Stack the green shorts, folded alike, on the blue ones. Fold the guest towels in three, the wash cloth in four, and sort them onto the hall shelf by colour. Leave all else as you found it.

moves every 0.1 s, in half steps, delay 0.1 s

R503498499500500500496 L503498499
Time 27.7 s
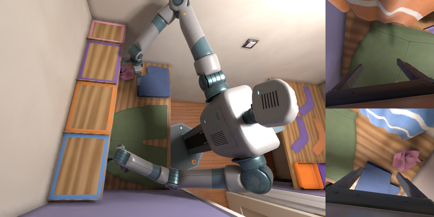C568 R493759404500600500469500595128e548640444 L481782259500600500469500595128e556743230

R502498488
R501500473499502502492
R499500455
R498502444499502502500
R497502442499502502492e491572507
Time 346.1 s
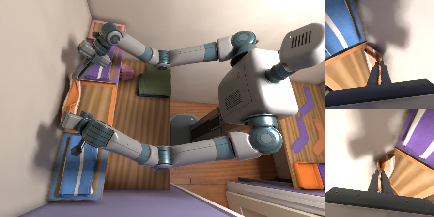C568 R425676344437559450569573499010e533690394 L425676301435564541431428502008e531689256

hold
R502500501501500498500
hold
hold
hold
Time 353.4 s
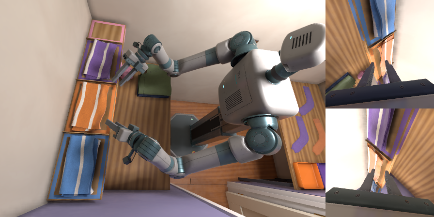C568 R470691351436556447566575499038e559722405 L469692297439560552430428500040e558720246

R532544577496494511500 L539540510533526490503
R531546575496494511500 L537540509534526489500
R528546571495494513503 L537540509534526489500
R525544568495494513500 L540538508534526489500
R523546567498496512496 L540538506533524490500
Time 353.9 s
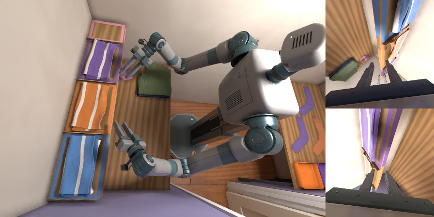C568 R476701369434548442559581499041e577732418 L477701300457547577424435497043e568728245

R519546566504496512500 L539536503529522497500
R514548562512498513500 L538540501520520503505
R510550561523498512500 L535542497510516514500
R507552558533500514500 L533544497503510522500
R507554560540502514500 L533546497499508527500
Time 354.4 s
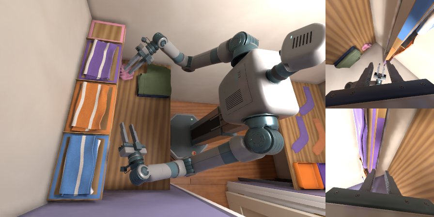C568 R480711382431544442552586504037e593735427 L485710300471532590422437497048e577733247

R509556558541502515500 L536546500496508528500
R510560556542502513500 L537546498496508530500
R508562556542502513500 L537546498496506530503
R506564555542502513500 L536548496496506530500
R507564553541502515500 L536548496496508528500
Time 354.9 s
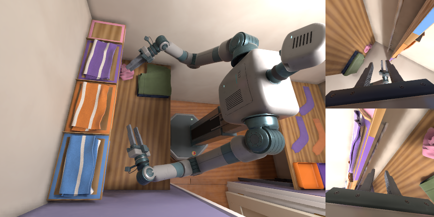C568 R481725397425552459541585533037e603735435 L493721300470526592440420504048e590739247

R505564551541502515500 L536548494496508528494
R504562548541502515500 L536546494496508528500
R502562547542502513500 L536544494496506530500
R502560547542502513500 L534544493496506530500
R501558545541502515500 L534542495496508528500
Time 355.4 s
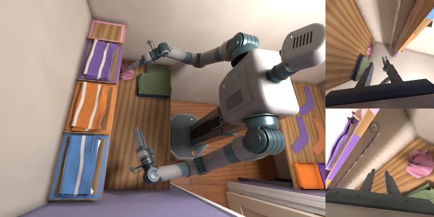C568 R482740408419554477533574559037e614736438 L501732299470522593460409509045e601743248

R502558543541502515500 L529540495496508528500
R502554543541502515500 L527536497496508528500
R503550546540504514500 L525534496498508529500
R504546544540502514500 L523532495498508529500
R504544542542502513500 L518526496496506530500
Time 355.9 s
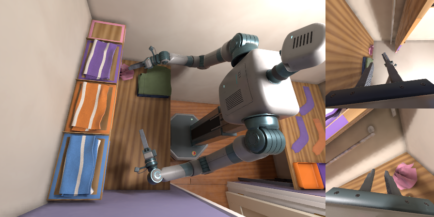C568 R481752418413550494527557578037e622738436 L506741298471518594481403513045e609744248

R503540539542502513500 L512524496496506530500e507502509
R503536539538504511500 L508520496494506530500e499500508
R502536537527504503500 L505518498491506533500
R502538537514504490500 L503514499485504535500
R500538536504506482500 L501514498480504538500
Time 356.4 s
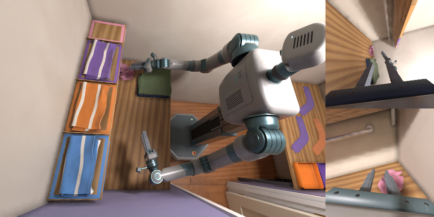C568 R482763428409541510524531592037e627741430 L509747297472515595508402517045e611745250

R500536536500506481500 L499514497480502538500
R498538535500506481500 L499516496480502538500
R494536534503506480500 L499514496480502538500
R493536532503506480500 L501514496480502539500
R491534533503506480500 L501514498480502539500
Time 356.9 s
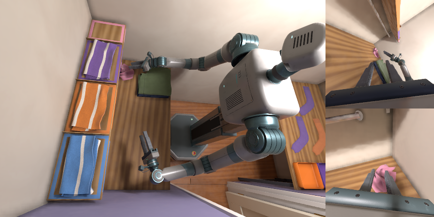C568 R481772436416553515532525591037e622739433 L509751297469520593536412531045e613745249

R489532532500506481500 L499512497480502538500
R488530534500506481500 L499510497480502538500
R487530531501506479500e450484516 L499510497480502538500
R485526531503506480500e447484513 L499508497480502539500
R483524530503506480500 L499508497480502539500
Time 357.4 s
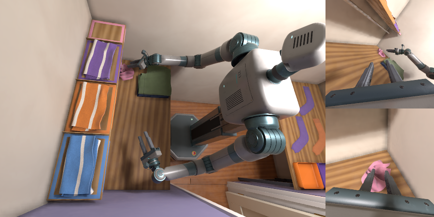C568 R478781444426564519539518590037e613737436 L508754296464524590561433543045e616745249

R481524529502506482500 L499508496480502539500
R479524529500506481500 L499508496480502538500e511504510
R479524529500506481500 L499506496480502538500
R480522527501506479500 L497504497480502538500
R479520524503506480500 L499504497480502538500
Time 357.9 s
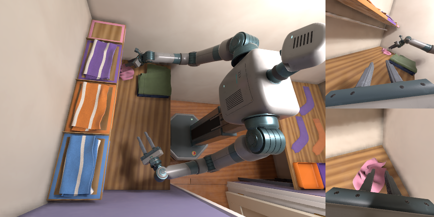C568 R473787451437574523546511588037e600733438 L507756296457526587578462550045e620746251

R477518524503506480500 L497502497480502538500
R475516523502506482500 L499500497480502538500
R481512519502504484500 L497498497484502533500
R485508512500504487500 L499498497487502525500
R494502506
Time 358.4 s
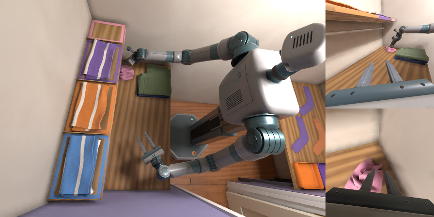C568 R467792456450582527550502586037e586728436 L506757295451526583585494552045e623746252

hold
R502498501
hold
hold
hold
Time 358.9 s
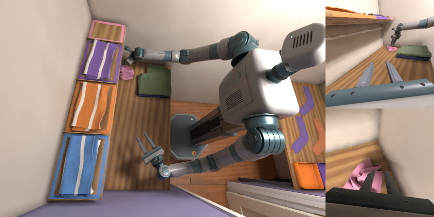C568 R466792457453584528552500586037e582727435 L506757295450526583586501551045e624746252

hold
R501498498 L503500499
L501500498
hold
R501496498
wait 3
Re495502490
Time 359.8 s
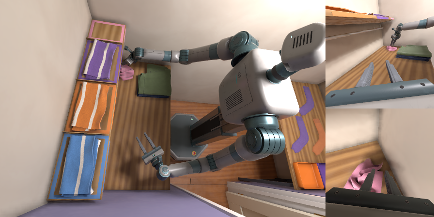C568 R466792457453584528552500586037e582727435 L506757295450526583586500551045e624746252

Re495510473
Re494518458
R503498499e493520449
Re490518444
Re488516443
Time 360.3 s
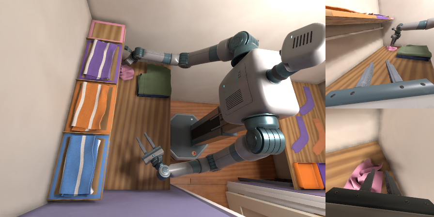C568 R466792457453584527551501586037e582730429 L506757295450526583586500551045e624746252

Re489512452
hold
L503498499
R502498501
hold
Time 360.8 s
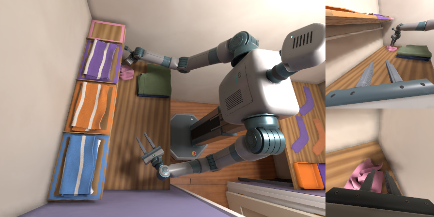C568 R466792457453584527551501586037e581732421 L506757295450526583586500551045e624746252

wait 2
R502502501
R501506503501500503503
R501512503501500504500
R501518503500500506496
R501520504500500506500
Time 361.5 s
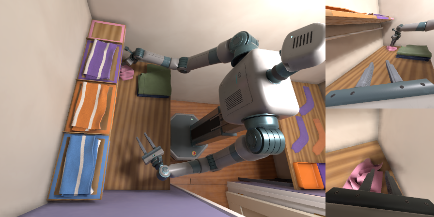C568 R466794458452583528551501586039e581732421 L506757295450526583586500551045e624746252

R500520506499500508500
R500520506499500508500
R502520507500502506500
R502516507500502506500
R501512504501500504503
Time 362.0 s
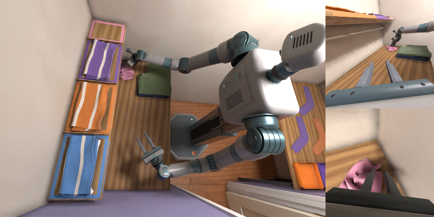C568 R465799459448581528552504585036e583733421 L506757295450526583586501551045e624746252

hold
R502500501500500500496
hold
hold
R503498499
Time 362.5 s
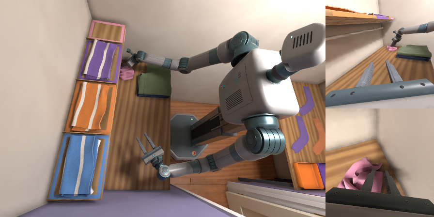C568 R465801459447580528552505585034e583733421 L506757295450526583586500551045e624746252

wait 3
R503502499
R503504499
R500504500
R500504500
R502504501
R503504499
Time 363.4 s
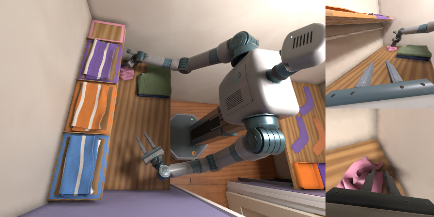C568 R465802460447580528552505585034e582733420 L506757295450526583586500551045e624746252

R503506499
R501506498500500500495
R499504496
R499504491500500500490
R499504491
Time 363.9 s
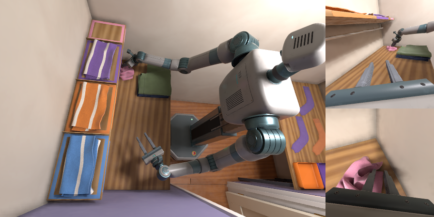C568 R465802459447580528552505585029e582733420 L506757295450526583586501551045e624746252

R500504494498500499497
R499504491498500499490
R500504494498500499497
R500504494
R499504491500500500496
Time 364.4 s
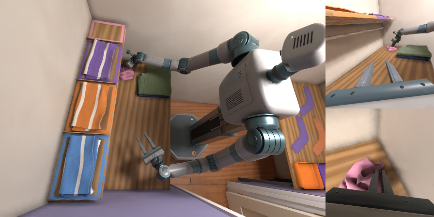C568 R464802458446580528552505585014e582733419 L506757295450526583586501551045e624746252

R499504491
R499504491501500498496
R499504491
R501504492498500499495
R500504494498500499500
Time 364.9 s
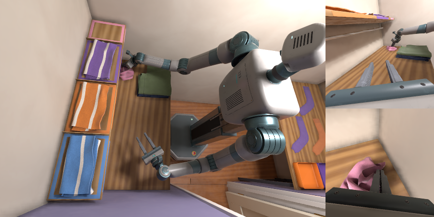C568 R463802457446579528552505585003e581733418 L506757295450526583586500551045e624746252

hold
hold
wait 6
R505486491502498501500
R508464488504496501500
R513432481508492503500
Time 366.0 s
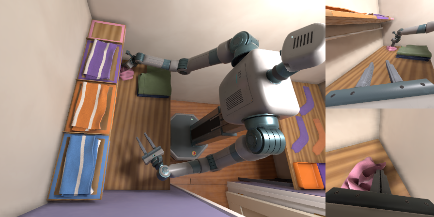C568 R463802456446580528552505585003e581733418 L506757295450526583586501551045e624746252

R518412474509490503500
R521410465509490503500
R520418456508488503500
R518430443504486501500
R518440432501484498500
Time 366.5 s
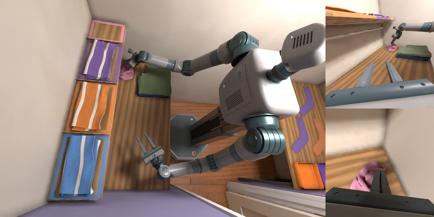C568 R467785450443577529545500589003e590737418 L506757295450526583586501551045e624746252

R519446417499484497500
R520450407499484497500
R521452399499482497500
R520454395499482496500
R518456394498482495500
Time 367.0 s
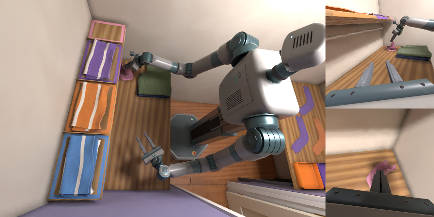C568 R471773431440577522534500594003e594740414 L506757295450526583586500551045e624746252

R518458396498482495500
R516458402497482497500
R514458405497482497500
R512454417498480499500
R510450429497476501500
